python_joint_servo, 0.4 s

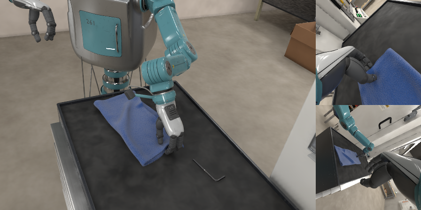R joints 138 29 -121 100 -27 19 122, 537 16 1098, 35 31 -88, 4 94 35, 32, tips 15 23 124, 21 70 126, 4 70 125. L joints 69 37 -30 63 20 -91 55, 646 475 898, -4 -6 -100, -56 -82 7, 23, tips 15 -21 124, 21 -61 125, 4 -56 126. Torso joints 238. Camera 1237 609 1488, -77 -22 -59, -33 94 8
right.servo_j([2.414, 0.501, -2.110, 1.747, -0.477, 0.324, 2.136])
right.gripper.move(0.032)
right.move_thumb(0.015, 0.023, 0.124)
right.move_index(0.021, 0.070, 0.126)
right.move_middle(0.004, 0.070, 0.125)
left.servo_j([1.208, 0.650, -0.524, 1.097, 0.345, -1.587, 0.968])
left.gripper.move(0.023)
left.move_thumb(0.015, -0.021, 0.124)
left.move_index(0.021, -0.061, 0.125)
left.move_middle(0.004, -0.056, 0.126)
torso.move(0.238)

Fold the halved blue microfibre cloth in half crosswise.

right.servo_j([2.412, 0.499, -2.109, 1.743, -0.477, 0.326, 2.135])
left.servo_j([1.199, 0.650, -0.526, 1.094, 0.341, -1.578, 0.972])
left.gripper.move(0.014)
left.move_thumb(0.015, -0.022, 0.124)
left.move_index(0.021, -0.053, 0.125)
left.move_middle(0.004, -0.047, 0.125)
